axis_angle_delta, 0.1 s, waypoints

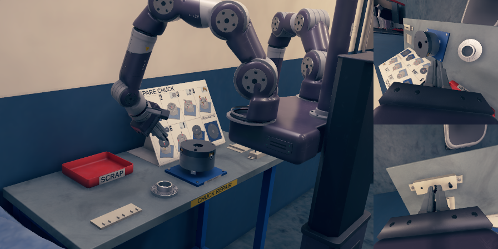R 336 -346 58, -1 0 -100, -2 100 0, 9. L 374 207 191, 2 -70 -71, -2 71 -71, 4. Base. Camera -486 1050 616, 64 -71 -30, -73 -68 7

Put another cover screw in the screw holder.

right position: 0.1 0.0 -0.3; gripper: 0.0
left position: 0.0 0.1 0.0; rotation: -0.98 0.21 -0.05 0.1; gripper: 0.0
